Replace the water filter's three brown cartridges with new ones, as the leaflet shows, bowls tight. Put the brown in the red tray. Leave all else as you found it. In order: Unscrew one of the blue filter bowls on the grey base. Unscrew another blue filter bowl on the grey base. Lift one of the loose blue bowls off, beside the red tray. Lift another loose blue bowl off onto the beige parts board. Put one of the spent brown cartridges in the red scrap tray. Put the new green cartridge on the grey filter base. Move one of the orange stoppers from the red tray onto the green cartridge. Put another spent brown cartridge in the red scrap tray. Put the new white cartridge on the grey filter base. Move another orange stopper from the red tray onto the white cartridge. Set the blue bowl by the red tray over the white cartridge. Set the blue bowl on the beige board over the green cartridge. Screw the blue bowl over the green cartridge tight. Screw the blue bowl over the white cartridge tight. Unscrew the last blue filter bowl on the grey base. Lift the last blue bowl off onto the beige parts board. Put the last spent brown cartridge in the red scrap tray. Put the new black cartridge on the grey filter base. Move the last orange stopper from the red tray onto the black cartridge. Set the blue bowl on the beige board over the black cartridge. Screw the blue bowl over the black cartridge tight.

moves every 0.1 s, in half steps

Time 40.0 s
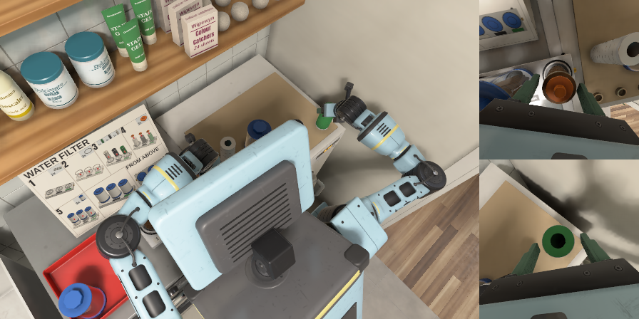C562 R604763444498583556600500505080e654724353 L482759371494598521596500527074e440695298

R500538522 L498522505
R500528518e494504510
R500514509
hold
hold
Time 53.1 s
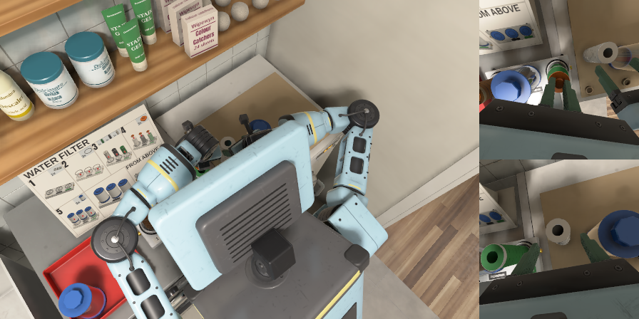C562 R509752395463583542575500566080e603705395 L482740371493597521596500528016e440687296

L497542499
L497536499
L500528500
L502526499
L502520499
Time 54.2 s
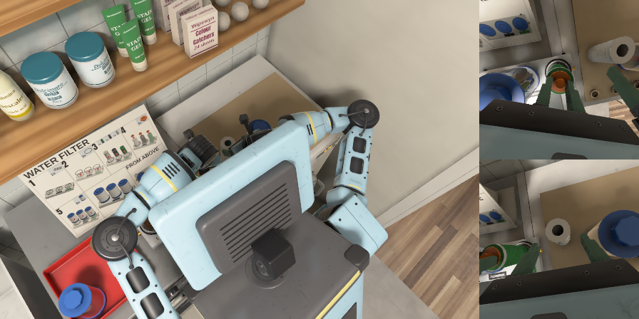C562 R509752395463583542575500566080e603705395 L481750370493598521596500528033e439692297

L501500502500500500540
L500498500500500500527
hold
hold
hold
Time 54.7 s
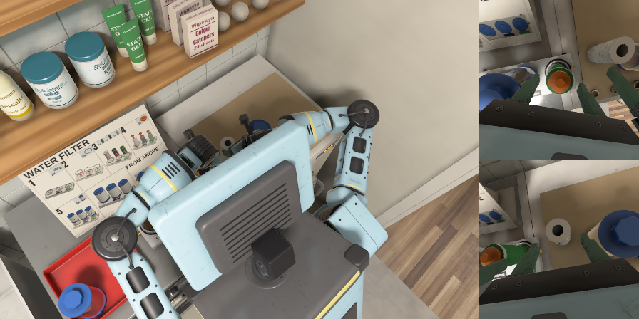C562 R509752395463583542575500566080e603705395 L481750370493598521596500528074e439692297

L500488500
L498464501499498498500e504478494
L485448488496492497500
L461444468492484497500
L442454449489480497500
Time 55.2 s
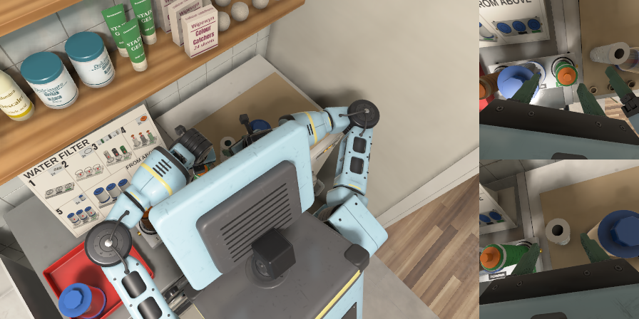C562 R509752395463583542575500566080e603705395 L476739366494598517593500536074e437687294

L430470439489478497500e451482449
L426486435491480496500e446488443
L425496433491480496500e444498439
L425504433491482496500e448502439
L425508433491482496500
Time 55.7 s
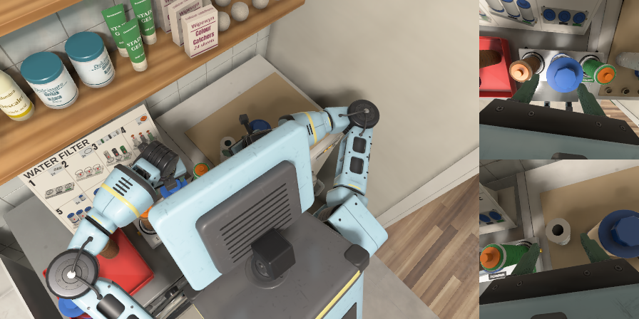C562 R509752395463583542575500566080e603705395 L456737348496600508585500553074e423685278

L425508433491482496500
L428514434490480494500
L438524444490482494500
L455532460493484495500e477512460
L475528477496490497500e487506475
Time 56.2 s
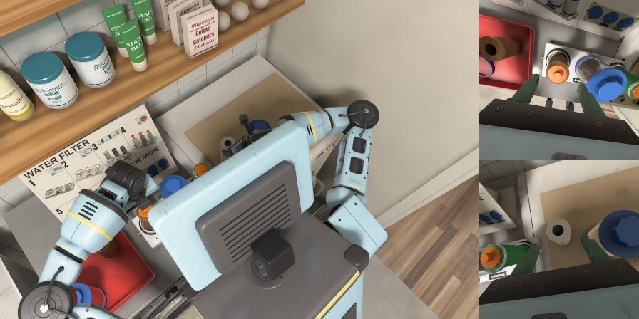C562 R509752395463583542575500566080e603705395 L440743334500600500575500566074e412689262

L491512491e494508492
Le498506501
hold
L500502500
hold
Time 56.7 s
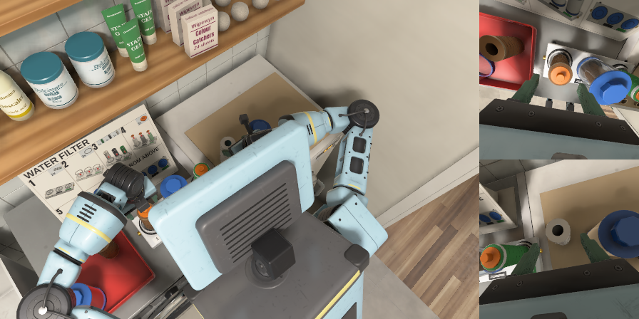C562 R509752395463583542575500566080e603705395 L440744333500600500575500566074e411690261

R498502501 L500504500
R493516508 L500526504
R486532516 L499550507
R481544523 L498566505
R478550527 L499568503e495526507
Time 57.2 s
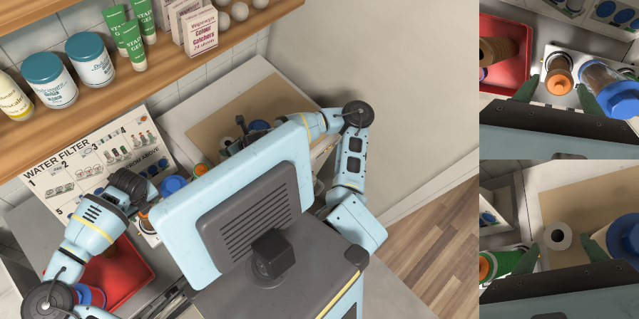C562 R506759399463583542575500566080e601707395 L440755334500600500575500566074e411695262

R477548525 L500558500
R480544522e478510505 L500542500500500500500
R483536515 L499522498
R489526513
R495514507 L500500500
